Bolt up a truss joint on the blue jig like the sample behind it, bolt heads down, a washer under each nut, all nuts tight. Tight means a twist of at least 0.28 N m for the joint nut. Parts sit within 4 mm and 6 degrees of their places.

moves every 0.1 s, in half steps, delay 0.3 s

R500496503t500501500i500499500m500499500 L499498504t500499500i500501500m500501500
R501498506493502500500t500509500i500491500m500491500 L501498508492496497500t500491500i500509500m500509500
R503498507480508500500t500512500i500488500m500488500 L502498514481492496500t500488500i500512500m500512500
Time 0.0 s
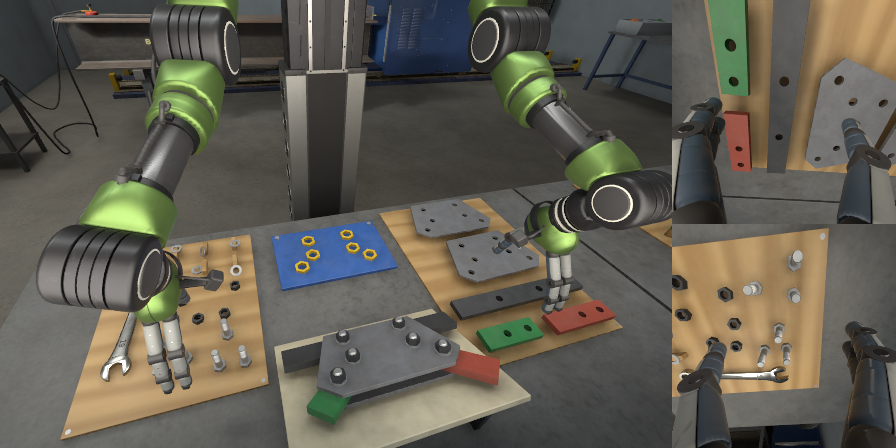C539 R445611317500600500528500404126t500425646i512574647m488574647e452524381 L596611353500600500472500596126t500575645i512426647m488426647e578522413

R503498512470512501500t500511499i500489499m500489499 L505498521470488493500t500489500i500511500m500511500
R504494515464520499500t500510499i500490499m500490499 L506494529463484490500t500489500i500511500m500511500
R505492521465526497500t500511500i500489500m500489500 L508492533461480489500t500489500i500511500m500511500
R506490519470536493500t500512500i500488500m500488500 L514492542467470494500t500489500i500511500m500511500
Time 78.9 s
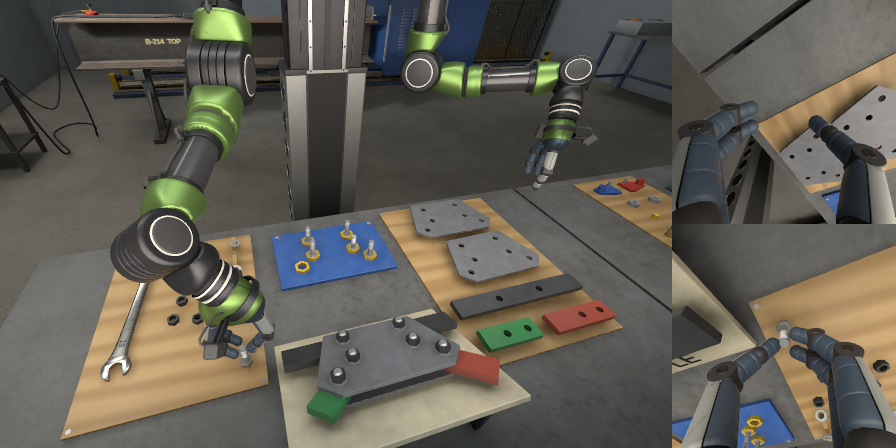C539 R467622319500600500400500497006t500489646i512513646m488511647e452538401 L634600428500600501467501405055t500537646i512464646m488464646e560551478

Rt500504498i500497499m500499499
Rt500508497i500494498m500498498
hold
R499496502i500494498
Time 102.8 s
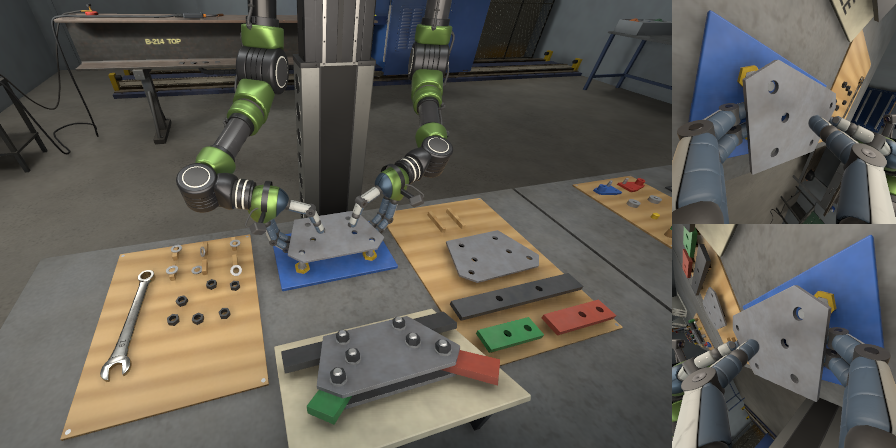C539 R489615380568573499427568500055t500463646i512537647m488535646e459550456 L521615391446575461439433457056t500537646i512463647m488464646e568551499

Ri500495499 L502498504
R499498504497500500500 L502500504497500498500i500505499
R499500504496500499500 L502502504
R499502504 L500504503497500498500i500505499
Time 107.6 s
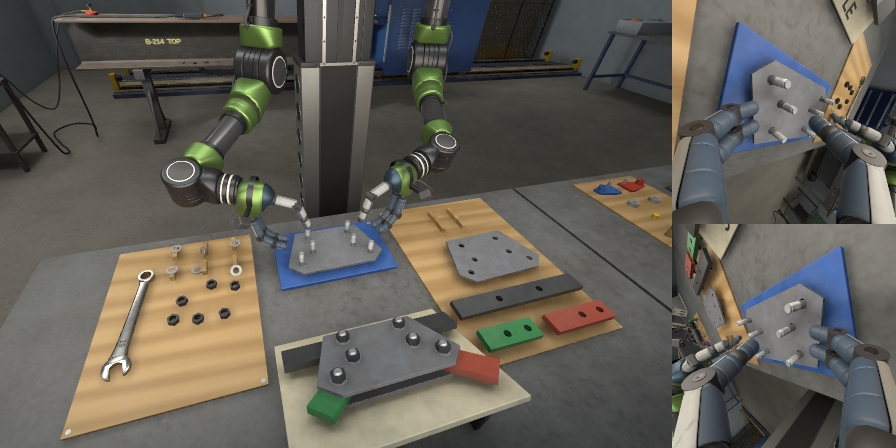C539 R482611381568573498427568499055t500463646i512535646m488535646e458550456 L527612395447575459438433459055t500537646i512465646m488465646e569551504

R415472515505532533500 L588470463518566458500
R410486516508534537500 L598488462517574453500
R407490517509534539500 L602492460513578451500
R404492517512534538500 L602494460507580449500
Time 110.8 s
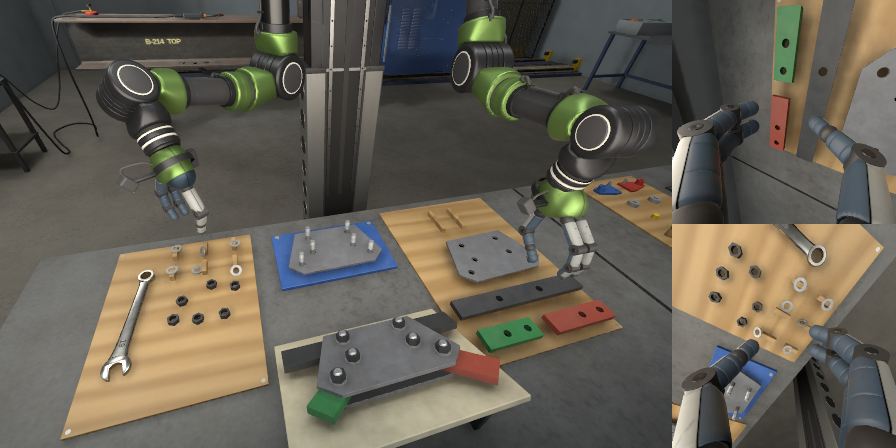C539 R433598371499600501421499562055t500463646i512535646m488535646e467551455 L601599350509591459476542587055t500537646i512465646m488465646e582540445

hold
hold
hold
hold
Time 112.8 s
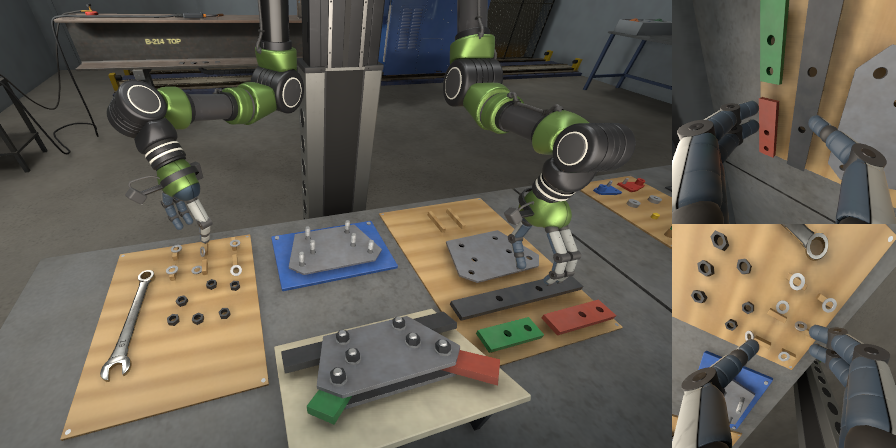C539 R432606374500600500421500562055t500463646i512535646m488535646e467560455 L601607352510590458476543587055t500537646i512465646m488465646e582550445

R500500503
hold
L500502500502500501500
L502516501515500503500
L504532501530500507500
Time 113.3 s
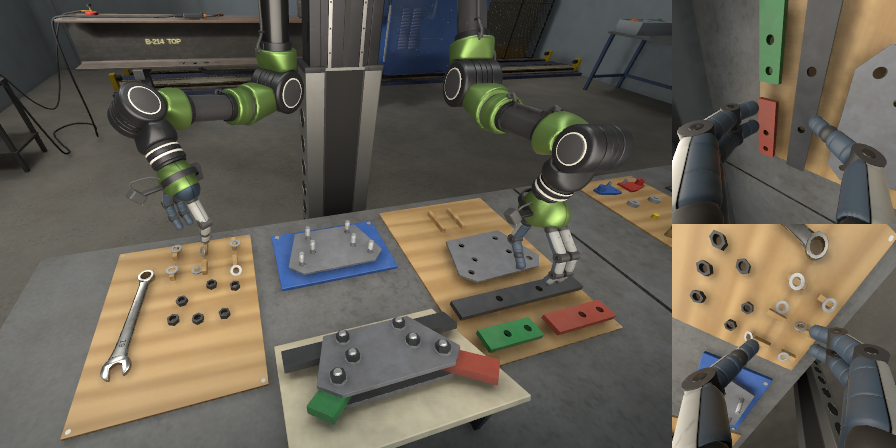C539 R432607374500600500421500562055t500463646i512535646m488535646e467560455 L600607353510590458476543587055t500537646i512465646m488465646e582550445

L504544501543500509500
L504546501547500509500
L502532504537498507500
hold
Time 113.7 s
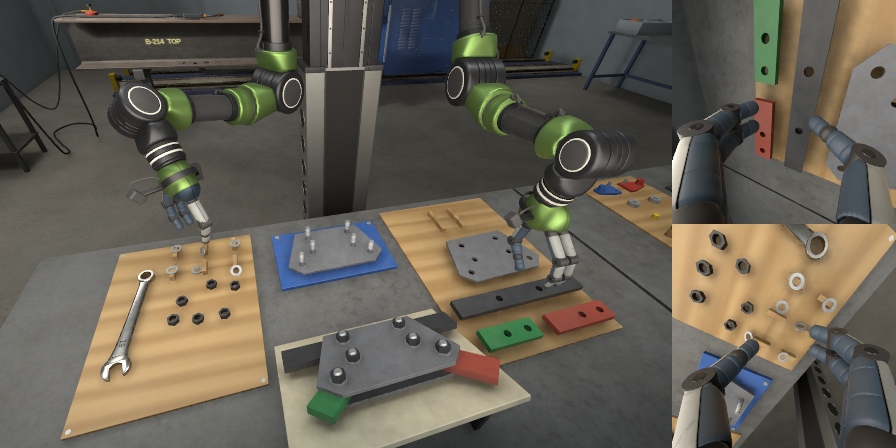C539 R432607374500600500421500562055t500463646i512535646m488535646e467560456 L601610353508593464475537590055t500537646i512465646m488465646e583548441

L500504507
hold
hold
hold
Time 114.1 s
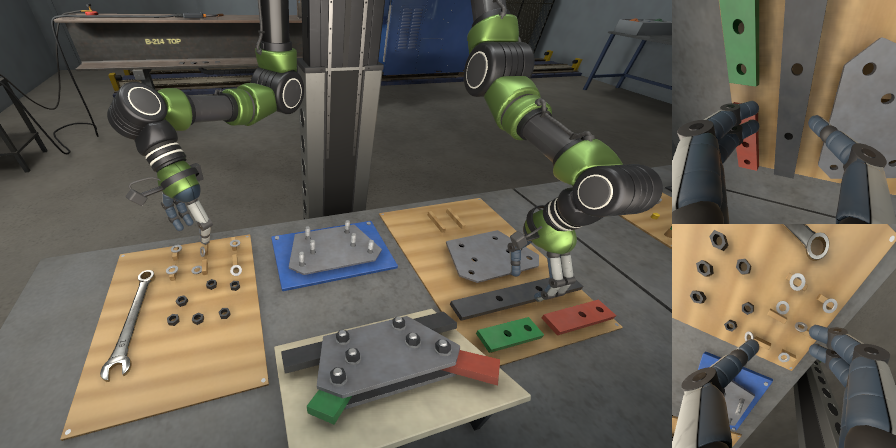C539 R432607373500600500421500562055t500463646i512535646m488535646e467560456 L601616353505599484474516595055t500537646i512465646m488465646e586538427

L500518503
L499538504499500502500
L501548506
L501548506
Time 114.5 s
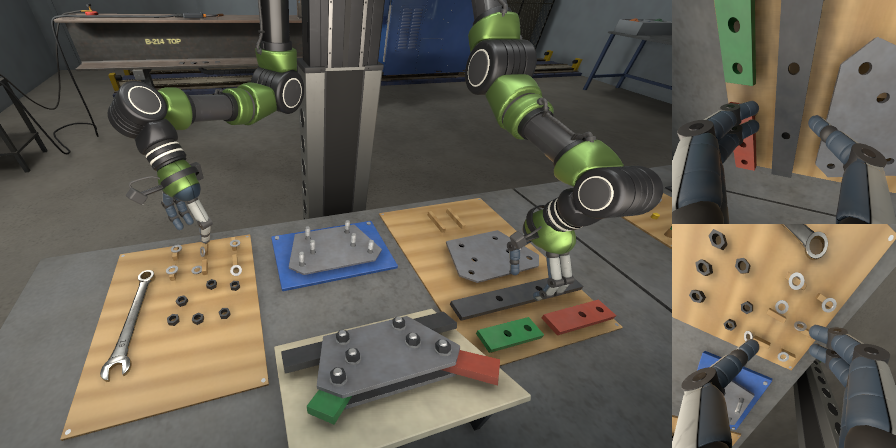C539 R432607374500600500421500562055t500463646i512535646m488535646e467560456 L601616353504599485473515595055t500537646i512465646m488465646e586537427

L500540503
L500532503
L500520503
hold
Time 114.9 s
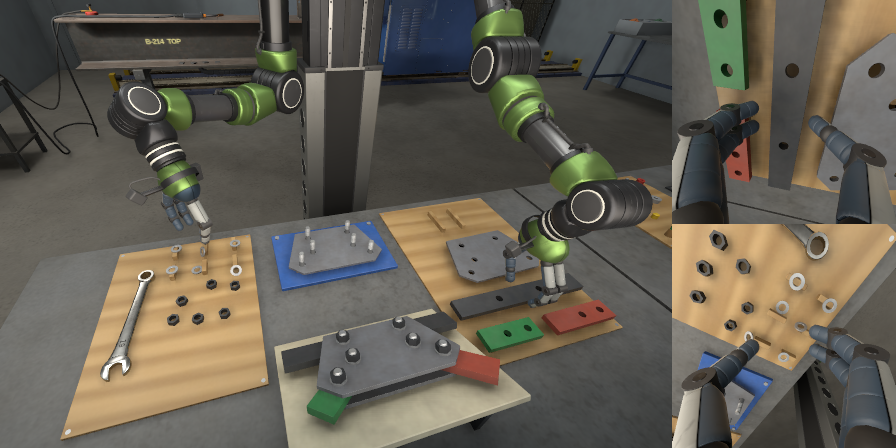C539 R432607374500600500421500562055t500463646i512535646m488535646e467560456 L601623353504599485473515595055t500537646i512465646m488465646e587535424

hold
L500500503
hold
hold
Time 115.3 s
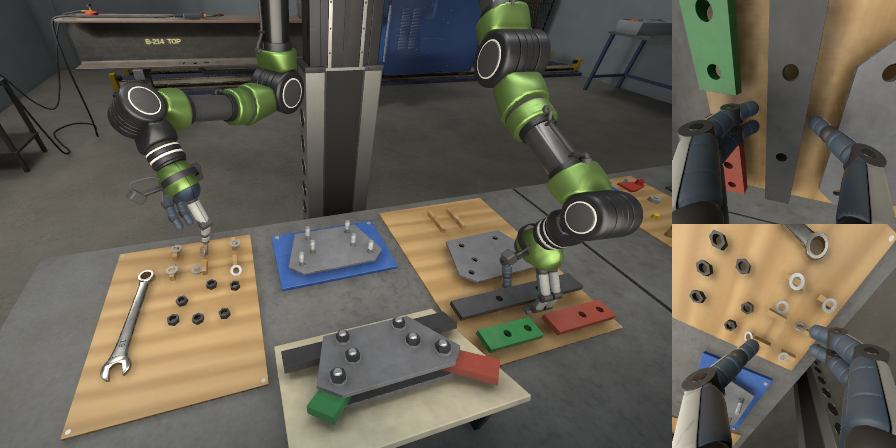C539 R432607374500600500421500562055t500463646i512535646m488535646e467560456 L601627353504599485473515595055t500537646i512465646m488465646e587531421

hold
Lt500496500i500504500m500504500
Lt500495500i500505500m500505500
Lt500495500
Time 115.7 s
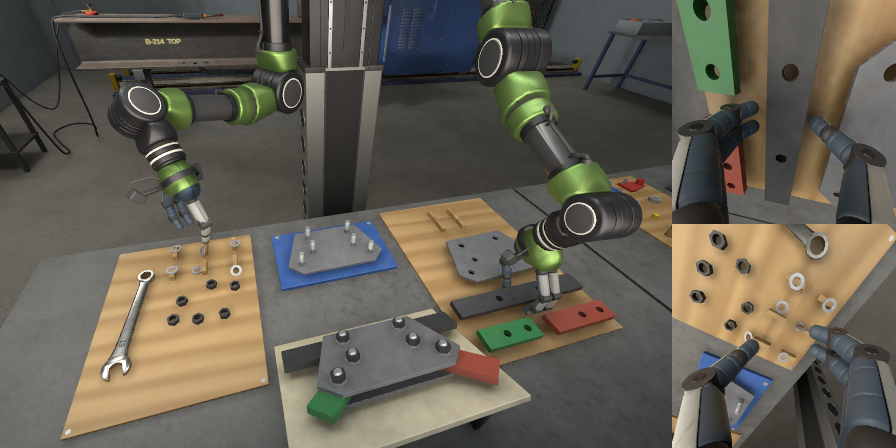C539 R432607374500600500421500562055t500463646i512535646m488535646e467560456 L601627353504599485473515595055t500537646i512465646m488465646e587531421

Lt500495500i500505500m500505500
Lt500495500i500505500m500505500
Lt500499500i500505500m500505500
Li500505500m500505500
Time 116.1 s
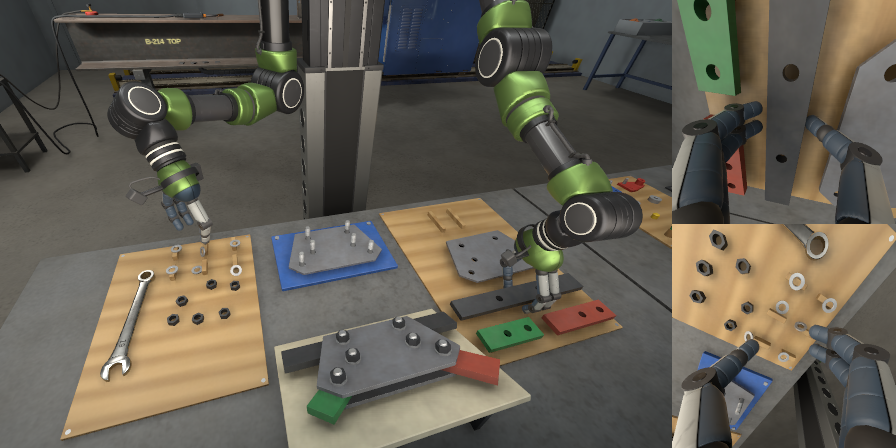C539 R432607374500600500421500562055t500463646i512535646m488535646e467560456 L601627353504599485473515595044t500531646i512469646m488470646e587531421

Li500505500m500504500
Li500505500m500505500
Lt500498499i500500501m500501500
Lt500480494i500513496m500513496
Lt500462483i500527489m500526489
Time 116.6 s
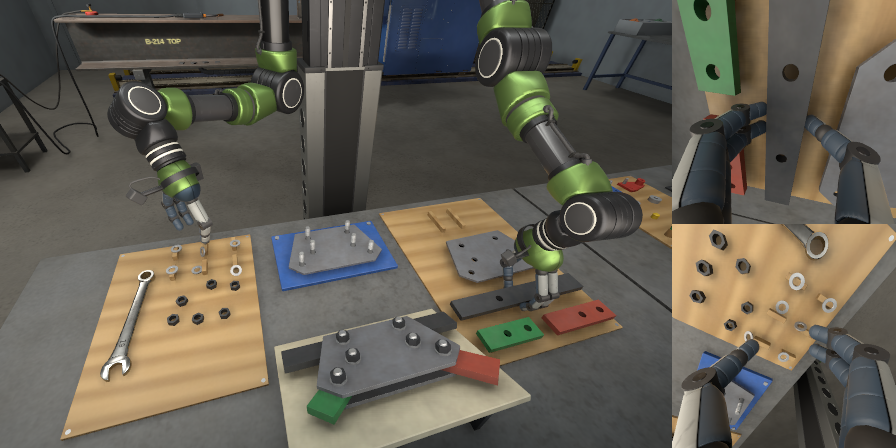C539 R432607374500600500421500562055t500463646i512535646m488535646e467560456 L601627353504599485473516595038t500531646i512476647m488476647e587531421

Lt500454472i500537481m500536482
Lt500455473m500536482
L500494503498500499500t500456474i500537481m500537482
L500492503490500497500
L500490503478500496500
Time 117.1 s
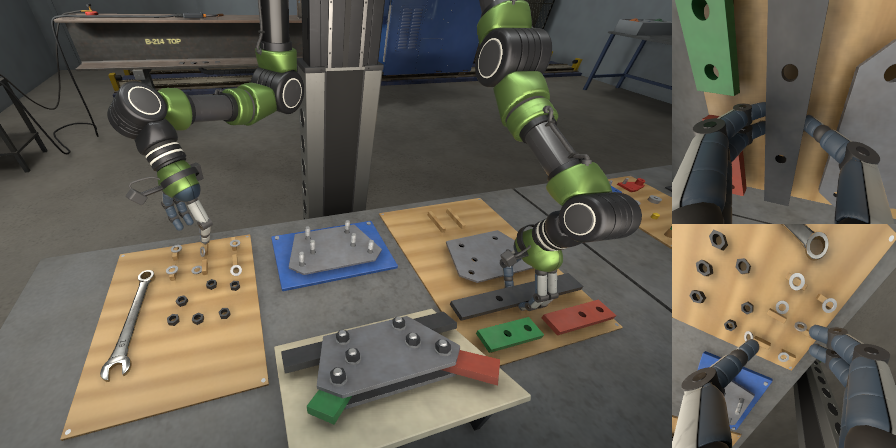C539 R432607374500600500421500562055t500463646i512535646m488535646e467560456 L601628353504599485473515595033t500527644i512477646m488477646e587531421

L501484506472500495500
L500476507474500496500
L498464506479500495500
L499444504485500497500
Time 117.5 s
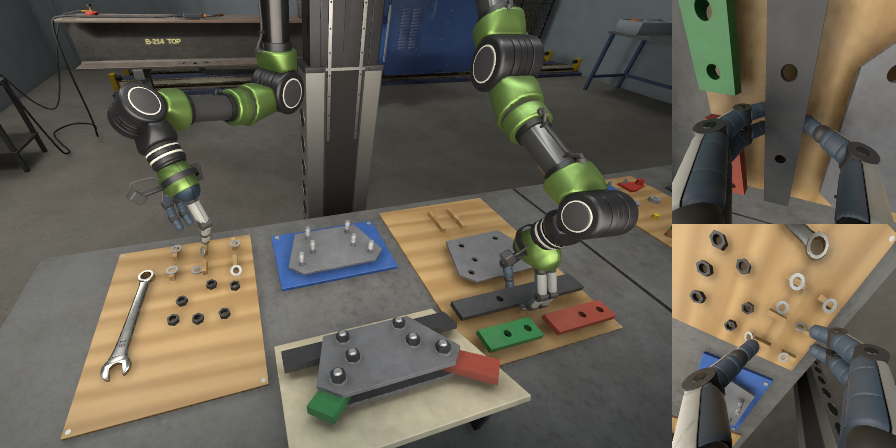C539 R432607374500600500421500562055t500463646i512535646m488535646e467560456 L601628353505598481473520594033t500527644i512477646m488477646e586536426

L495422511488500496500
L482416529487500498500
L465426552487500498500
L447450580486500499500
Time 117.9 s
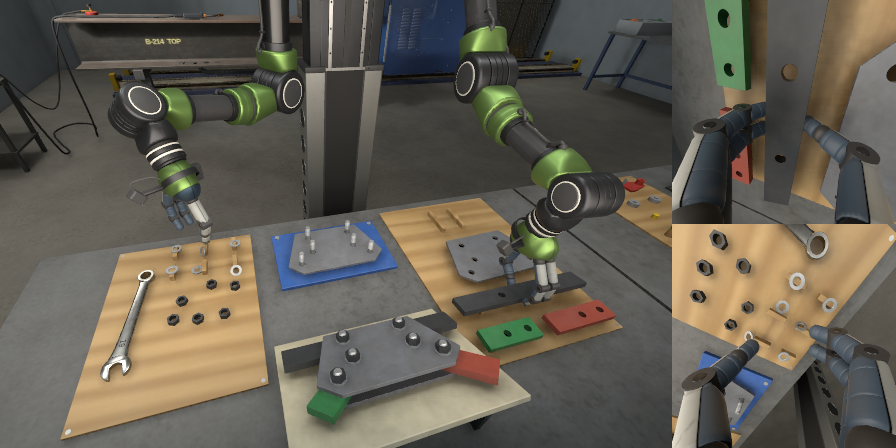C539 R432607374500600500421500562055t500463646i512535646m488535646e467560456 L601624353507595469474532591033t500527644i512477646m488477646e584545437

L432468599484500501500
L420482605486500502500
L410488601488500503500
L399492590493502507500
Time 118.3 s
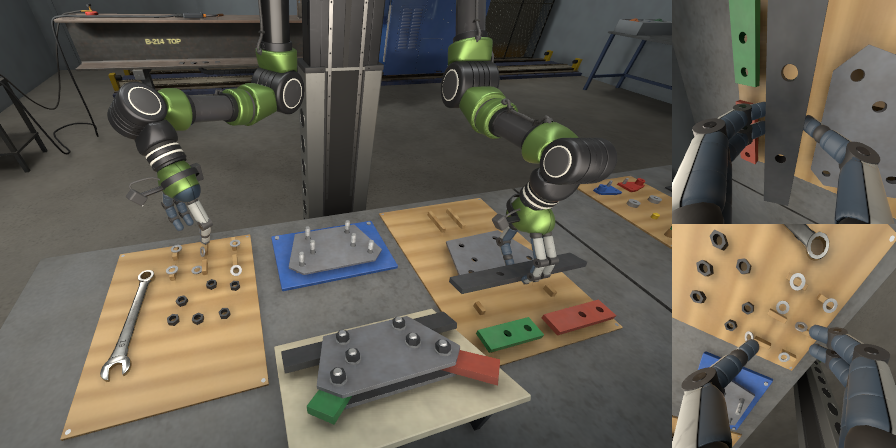C539 R432607374500600500421500562055t500463646i512535646m488535646e467560456 L597613359508592463474538589033t500527644i512477646m488477646e580552450

L390494578497502508500
L380494564499502509500
L375494553503502510500
L371494543505502511500t500457475i500538480m500538481
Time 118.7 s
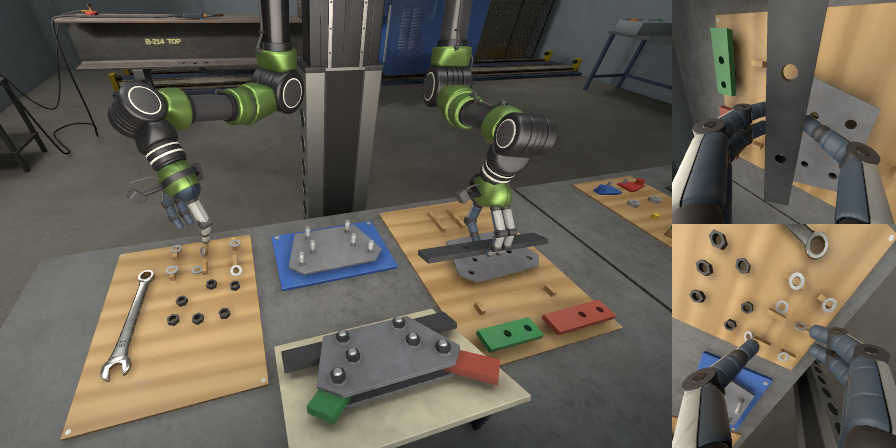C539 R432607374500600500421500562055t500463646i512535646m488535646e467560456 L583612375507590456474544586033t500527644i512477646m488477646e575559470

L370492537507500510500
L369492531510500510500
L370492530511502508500
L369492529514502508500
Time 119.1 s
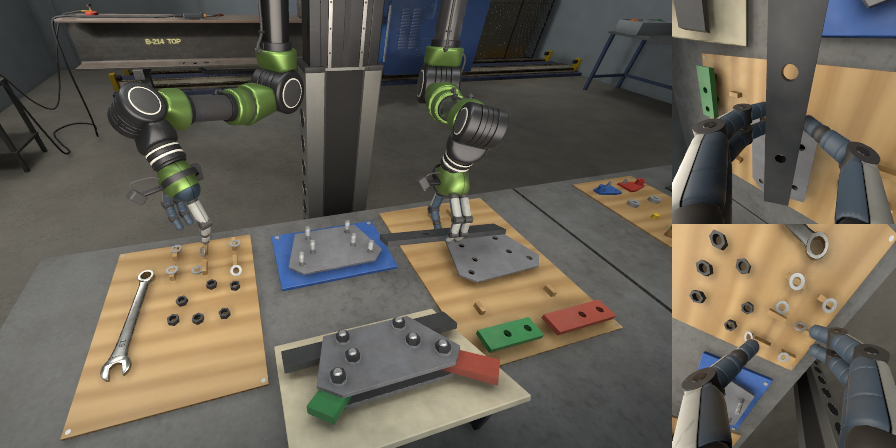C539 R432607374500600500421500562055t500463646i512535646m488535646e467560455 L564612383503590457473542586033t500527644i512477646m488477646e572560478

L367492530515502506500
L365492531516500504500
L363492532516500502500
L362492534517500500500
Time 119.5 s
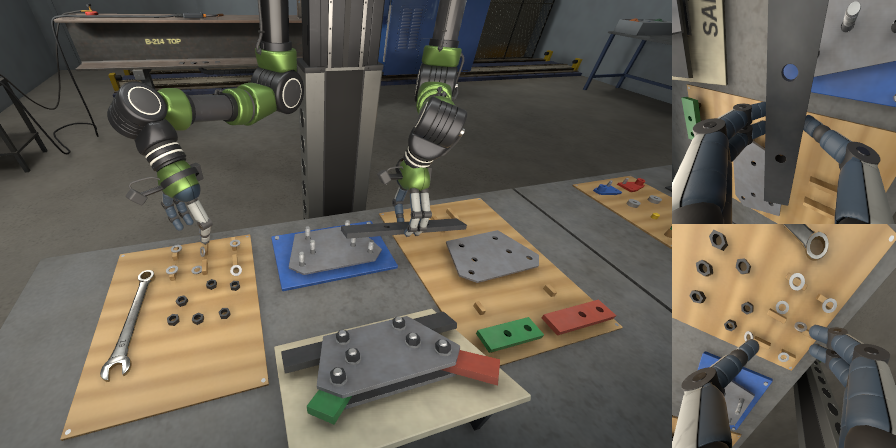C539 R432607374500600500421500562055t500463646i512535646m488535646e467560455 L543612388499593462471536589033t500527644i512477646m488477646e570560477

L363494532516500499500
L370498530516500499500
L387504527515500496500
L424514520517500493500
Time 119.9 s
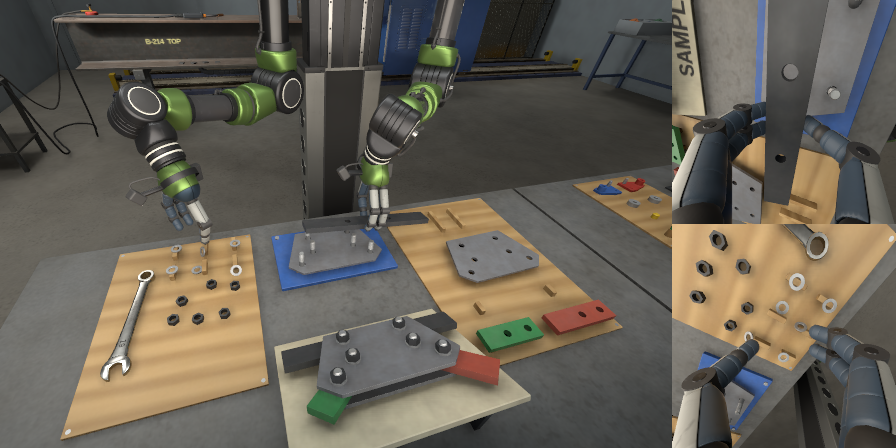C539 R432607374500600500421500562055t500463646i512535646m488535646e467560455 L521612392498596471471528592033t500527644i512477646m488477646e565558471

L459518512517500490500
L485512507513500492500
hold
L500496503t500457477
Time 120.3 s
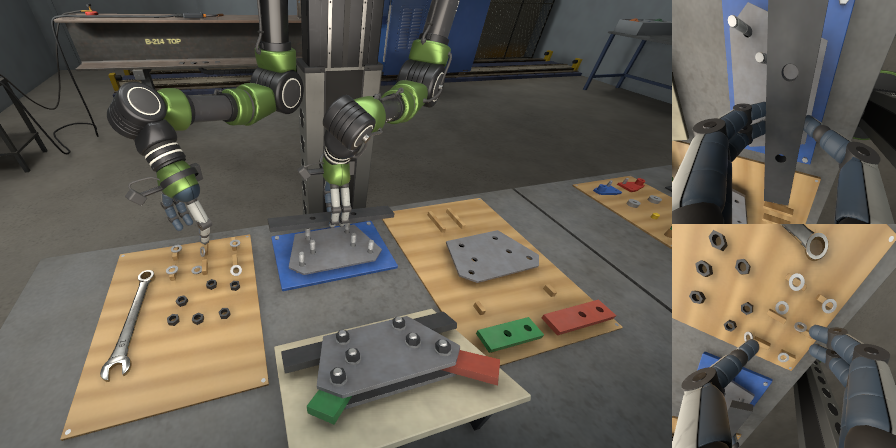C539 R431607374500600500421500562055t500463646i512535646m488535646e467560456 L503614397501598479471520594033t500527644i512477646m488477646e556556463

hold
hold
hold
L500496503500502503500
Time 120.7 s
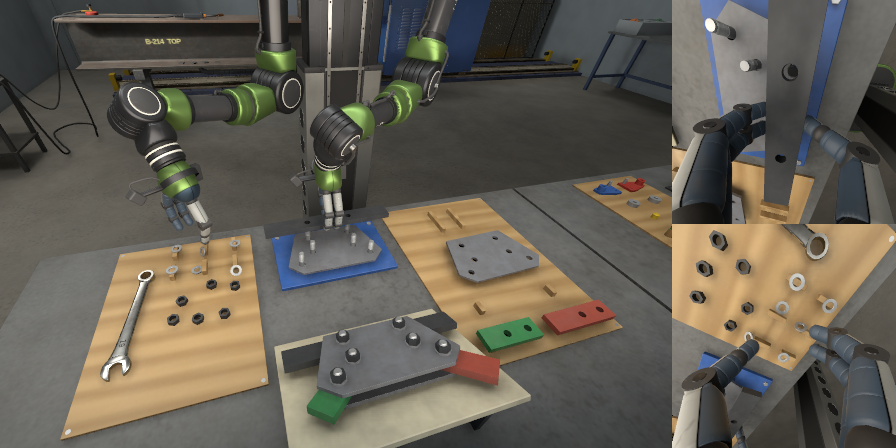C539 R432607374500600500421500562055t500463646i512535646m488535646e467560456 L501617397505599485472516595033t500527644i512477646m488477646e553554460

L500502503500504503500
L502504504
L502504504
L502502504
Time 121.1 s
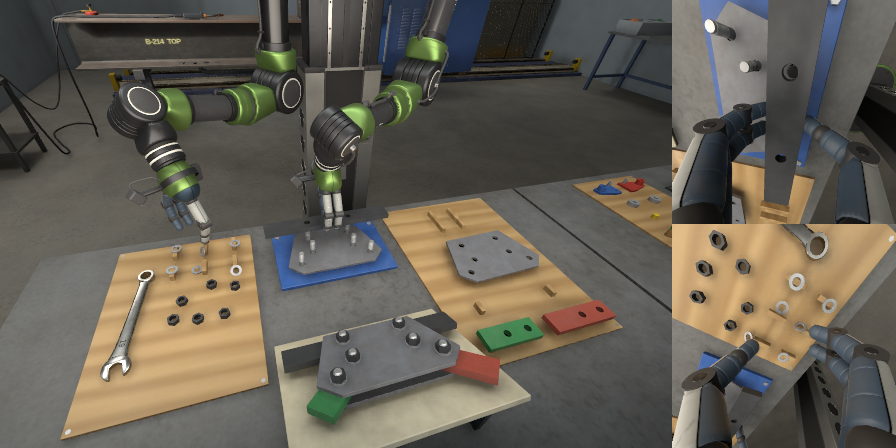C539 R431607374500600500421500562055t500463646i512535646m488535646e467560456 L501617397504599485473515595033t500527644i512477646m488477646e553554459

L500502503
L500504503
L499504502
L500502503
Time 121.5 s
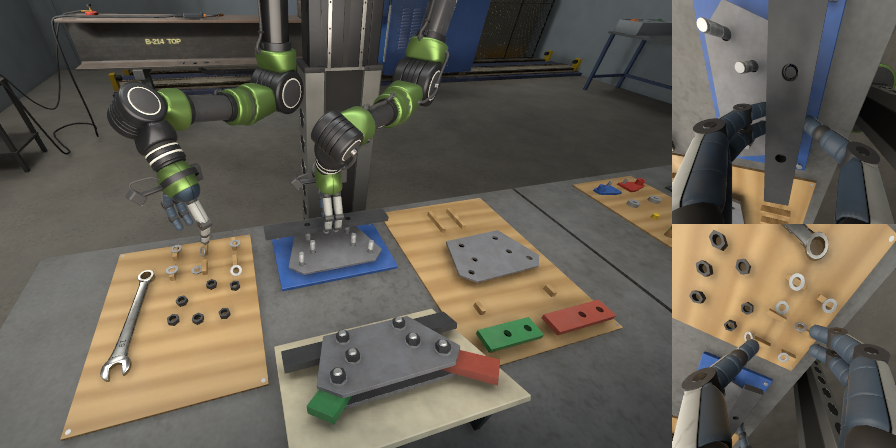C539 R432607374500600500421500562055t500463646i512535646m488535646e467560456 L501619397503599485473515595033t500527644i512477646m488477646e553554459

hold
hold
hold
L502500504499500502500
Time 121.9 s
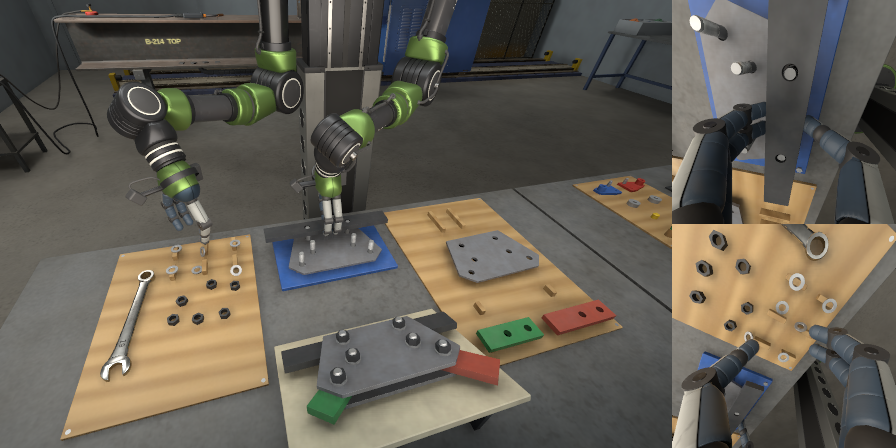C539 R432607374500600500421500562055t500463646i512535646m488535646e467560456 L501621397503599485473515595033t500527644i512477646m488477646e553554459

L504506505
L504510505i500539479m500538480
L504510505499500502500
L502506504
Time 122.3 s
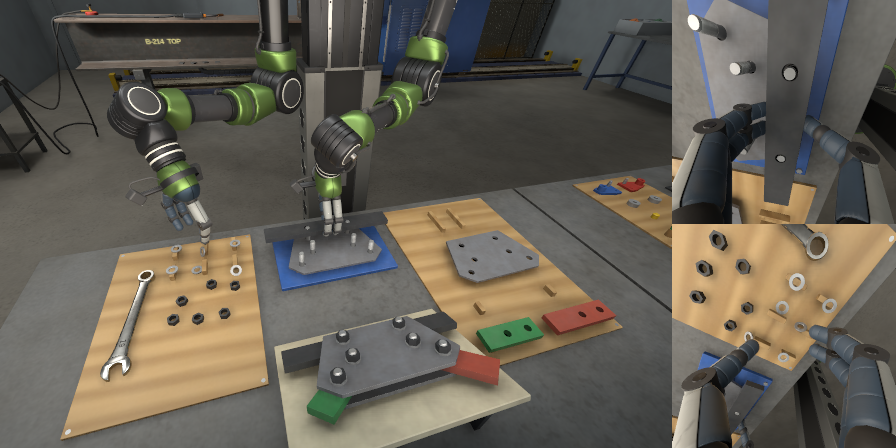C539 R432607374500600500421500562055t500463646i512535646m488535646e467560456 L501621397503599485473515595033t500527644i512477646m488477646e553554459

L500504503
hold
hold
hold
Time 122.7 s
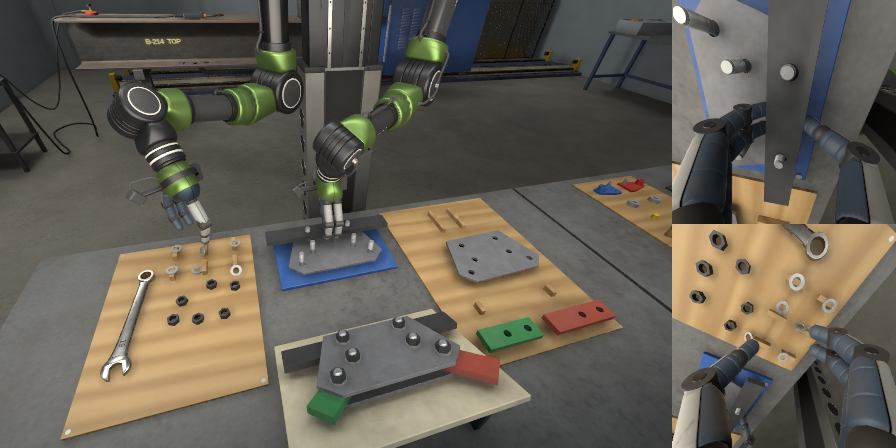C539 R432607374500600500421500562055t500463646i512535646m488535646e467560456 L501624397502599485473516595033t500527644i512477646m488477646e554554460

hold
L500498503t500476492i500521492m500521493
Lt500499500i500501500m500501500
Lt500501500i500499500m500499500
Lt500502500i500497500m500497500
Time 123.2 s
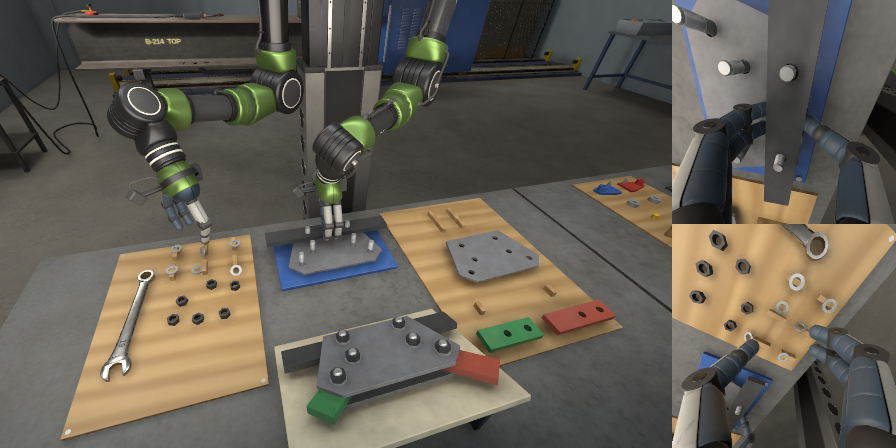C539 R432607374500600500421500562055t500463646i512535646m488535646e467560456 L501624397502599485473516595033t500527644i512477646m488477646e553554459

Lt500502500i500497500m500497500
Lt500507500i500490500m500490500
Lt500508500
Lt500504501i500493500m500493500
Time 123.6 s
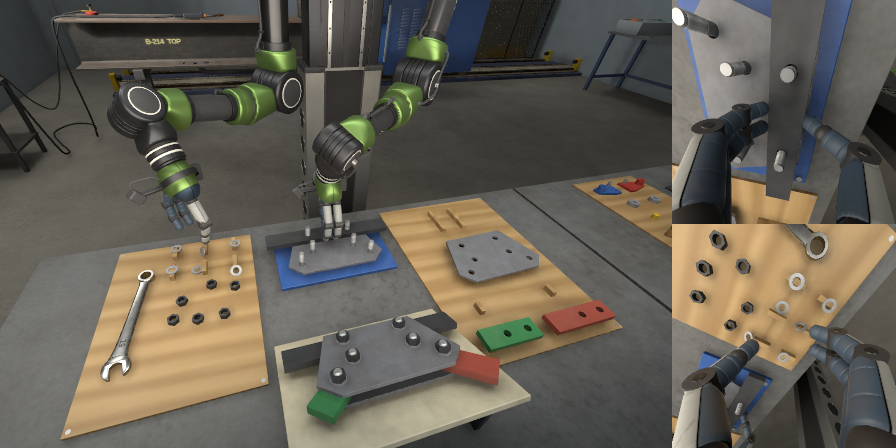C539 R432607374500600500421500562055t500463646i512535646m488535646e467560456 L501624397502599484473516595038t500530645i512475647m488475647e553554459

hold
hold
L502478504499500502500t500501500
L502442501495500504500t500501500
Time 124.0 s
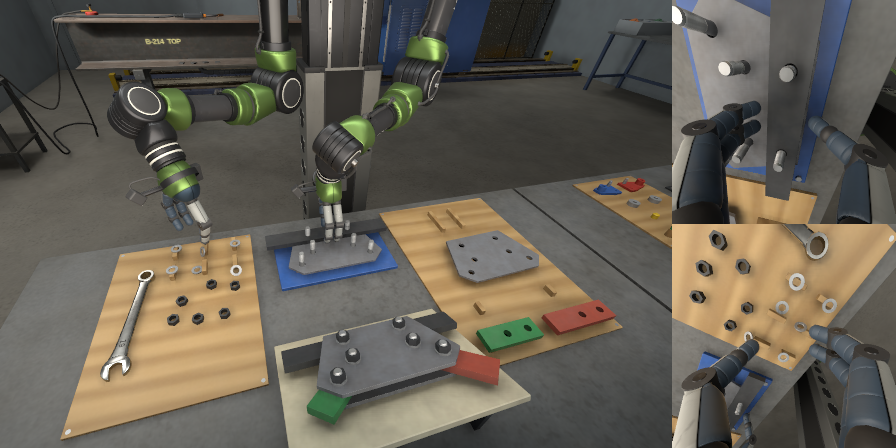C539 R432607374500600500421500562055t500463646i512535646m488535646e467560455 L501624397502599484473516595054t500537645i512466647m488466647e553554459

L514414498494492505500
L540404492493478507500
L572422483498460503500
L603452470506440499500
